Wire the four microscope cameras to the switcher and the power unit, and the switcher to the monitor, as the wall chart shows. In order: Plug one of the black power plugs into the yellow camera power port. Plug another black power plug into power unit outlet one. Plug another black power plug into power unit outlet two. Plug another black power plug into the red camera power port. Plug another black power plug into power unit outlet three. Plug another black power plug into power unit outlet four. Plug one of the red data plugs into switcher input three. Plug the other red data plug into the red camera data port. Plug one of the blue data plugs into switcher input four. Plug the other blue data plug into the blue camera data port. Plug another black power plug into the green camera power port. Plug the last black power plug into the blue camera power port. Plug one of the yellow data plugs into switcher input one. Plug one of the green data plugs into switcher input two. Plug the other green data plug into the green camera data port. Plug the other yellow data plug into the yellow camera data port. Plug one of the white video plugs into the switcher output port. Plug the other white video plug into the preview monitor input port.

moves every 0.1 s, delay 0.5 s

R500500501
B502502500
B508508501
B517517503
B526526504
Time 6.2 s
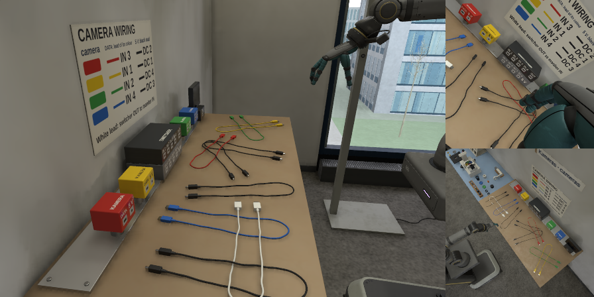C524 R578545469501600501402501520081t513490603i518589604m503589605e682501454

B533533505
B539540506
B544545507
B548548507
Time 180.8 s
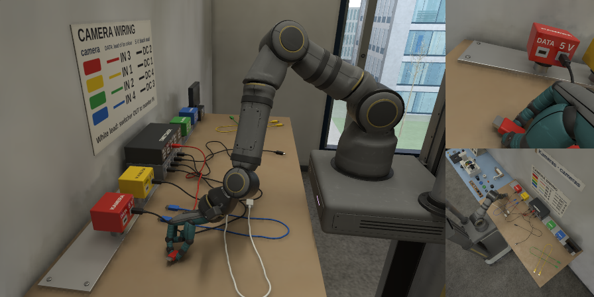C524 R474621380477587457413502549000t514531604i513548605m506538552e534517426

hold
hold
hold
hold
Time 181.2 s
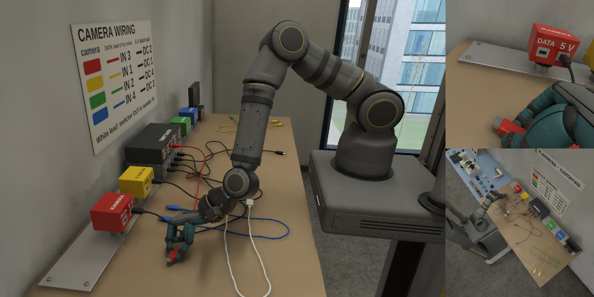C524 R474621380477587457413502549000t514530604i513548605m506538552e534517426

hold
hold
hold
hold
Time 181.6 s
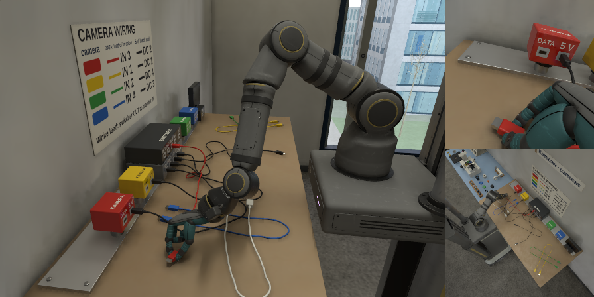C524 R474621380477587457413502549000t514530604i513548605m506538552e534517426

hold
hold
hold
Rt500511497m500500501
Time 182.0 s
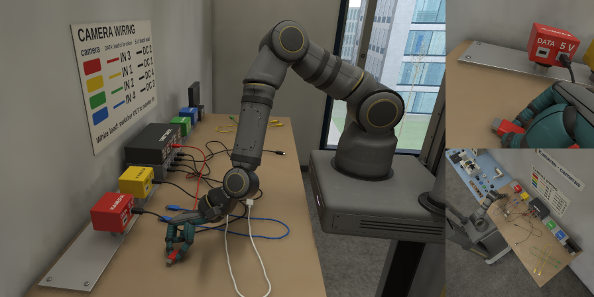C524 R474621380477587457413502549001t514530604i513548605m506538552e534517426

hold
hold
hold
hold
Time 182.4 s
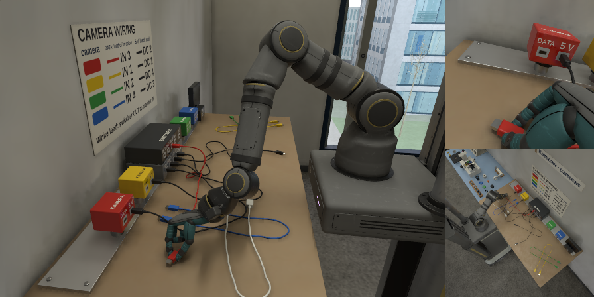C524 R474621380477587457413502549001t514530604i513548605m506538552e534517426

hold
hold
hold
hold
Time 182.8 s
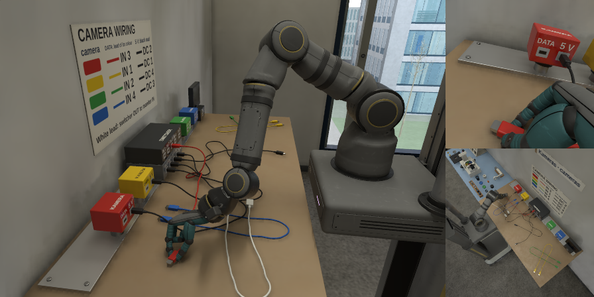C524 R474621380477587457413502549002t513529604i513548605m506538553e534517426

hold
hold
hold
hold
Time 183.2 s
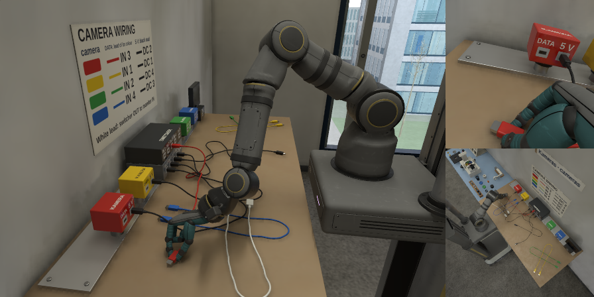C524 R474621380477587457413502549002t513529605i513548605m506538553e534517426

hold
hold
hold
hold
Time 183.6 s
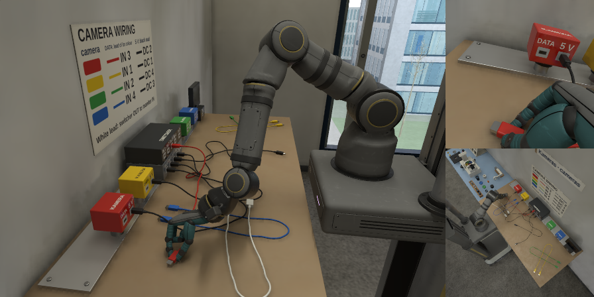C524 R474621380477587457413502549002t513529605i513549605m506538553e534517426

hold
hold
hold
hold
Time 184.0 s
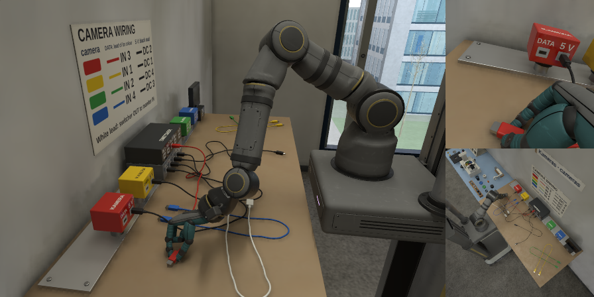C524 R474621380477587457413502549002t513529605i513549606m506538553e534517426

hold
hold
hold
hold
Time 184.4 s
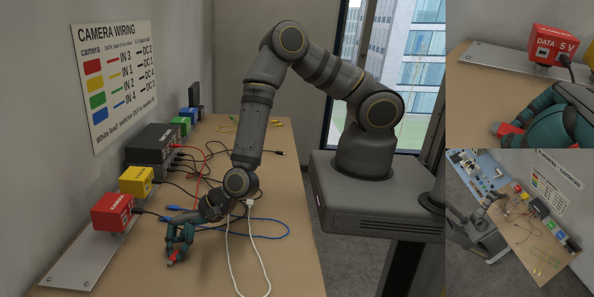C524 R474621380477587457413502549002t513529605i513549606m506538553e534517426

hold
hold
hold
hold
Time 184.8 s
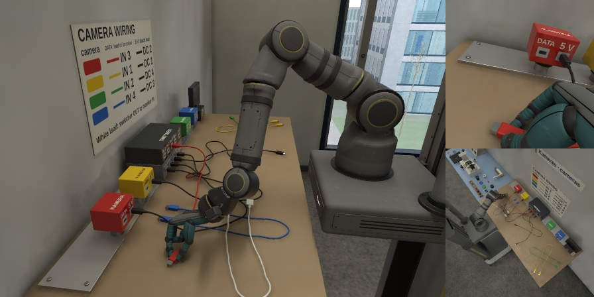C524 R474621380477587457413502549002t513529605i513549606m506538553e534517426

hold
hold
hold
hold
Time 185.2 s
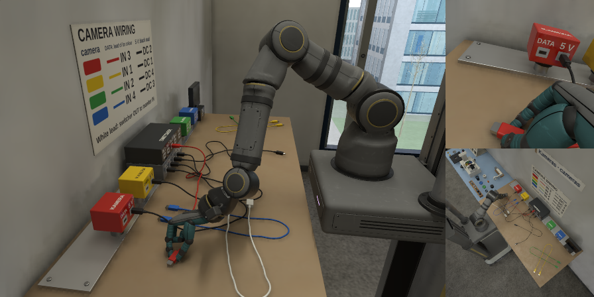C524 R474621380477587457413502549002t513529605i513549606m506538553e534517426

hold
hold
hold
hold
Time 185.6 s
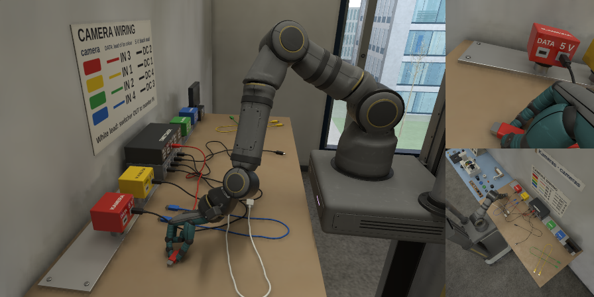C524 R474621380477587457413502549002t513529605i513549606m506538553e534517426

hold
hold
hold
hold
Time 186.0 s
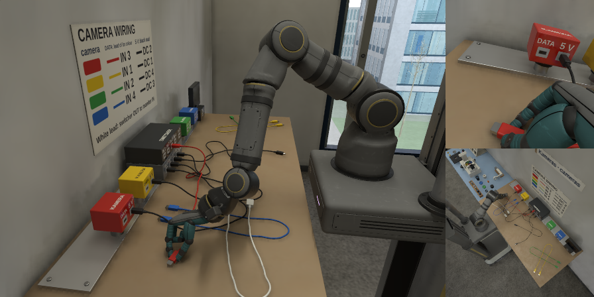C524 R474621380477587457413502549002t513529605i513549606m506538553e534517426

hold
Rt502513496
hold
hold
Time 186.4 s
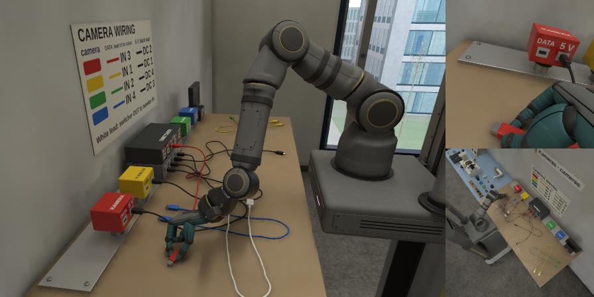C524 R474621380477587457413502549002t513529605i513549606m506538553e534517426

hold
hold
hold
hold
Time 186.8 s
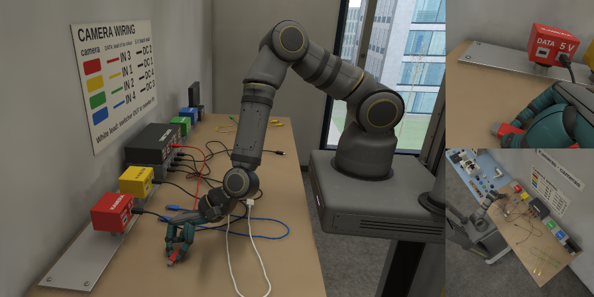C524 R474621380477587457413502549002t514529605i513549606m506538553e534517426

hold
hold
hold
hold
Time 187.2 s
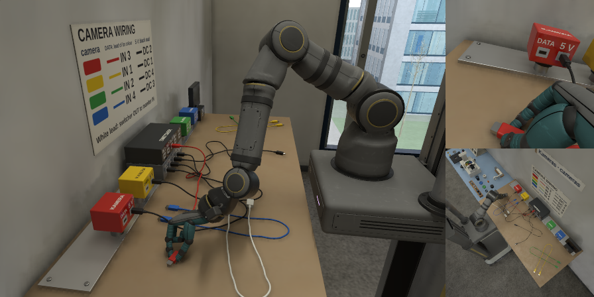C524 R474621380477587457413502549002t514529605i513549606m506538553e534517426

hold
hold
hold
hold
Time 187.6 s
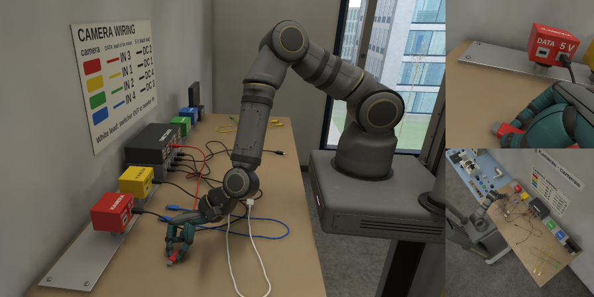C524 R474621380477587457413502549002t514529605i513549606m506538553e534517426

hold
hold
hold
hold
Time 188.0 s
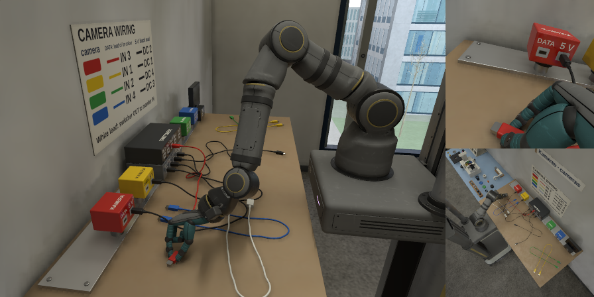C524 R474621380477587457413502549002t514529605i513549606m506538553e534517426

hold
Rt500513495
hold
hold
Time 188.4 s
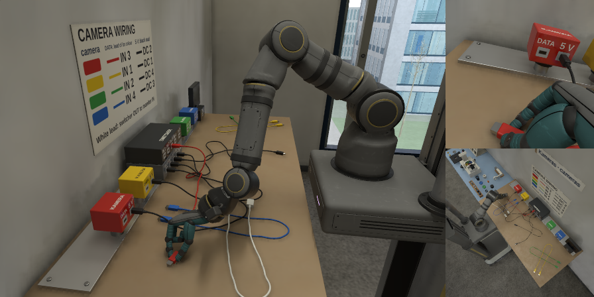C524 R474621380477587457413502549002t514529605i513549606m506538553e534517426

hold
hold
hold
hold
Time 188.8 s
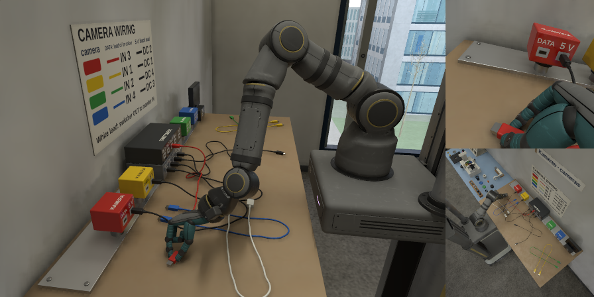C524 R474621380477587457413502549002t514529605i513549606m506538553e534517426

hold
hold
hold
hold
